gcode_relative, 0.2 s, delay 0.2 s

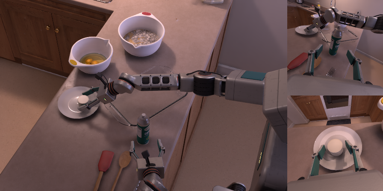R 933 -123 947, 77 19 -61, 23 -97 0, 80. L 552 57 1049, 42 -84 -34, -89 -45 0, 95. Camera 277 872 2392, 22 -60 -77, -93 -36 2

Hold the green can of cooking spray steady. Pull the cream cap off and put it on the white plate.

T1 G91 G1 X-19.8 Y-4.2 Z29.7
T2 G91 G1 X0.0 Y0.1 Z0.0
